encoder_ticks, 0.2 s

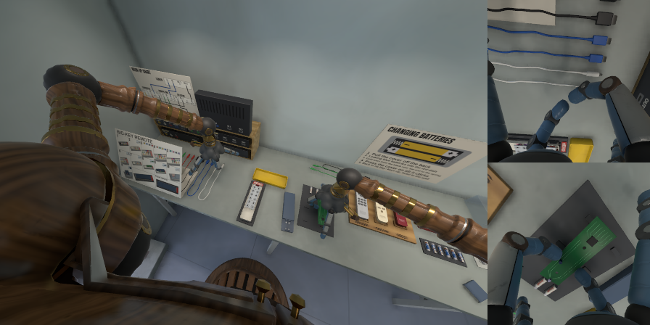R joints 58 71 -112 117 62 -82 -29, 546 -236 45, 0 -3 -100, -5 100 -3, 38, tips 0 -28 162, 135 0 166, -1 29 162, -138 0 164. L joints 57 99 -127 108 87 -52 -81, 594 382 79, -1 0 -100, 64 77 -1, 7, tips 0 13 163, 146 0 158, 0 -13 163, -146 0 158. Torso joints 399. Base. Head 20 52. Camera 108 26 837, 58 21 -79, 34 -94 0
2712,2854,778,3375,2751,1116,1721,38,0,-28,162,135,0,166,-1,29,162,-138,0,164,2701,3171,599,3279,3039,1456,1124,7,0,13,163,146,0,158,0,-13,163,-146,0,158,399,0,0,2048,2276,2635

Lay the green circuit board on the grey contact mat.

2682,2845,785,3378,2748,1103,1752,35,0,-28,162,135,0,167,-1,27,162,-140,0,163,2700,3170,598,3278,3037,1457,1124,7,0,13,163,146,0,158,0,-14,163,-145,0,158,401,0,0,2048,2274,2635
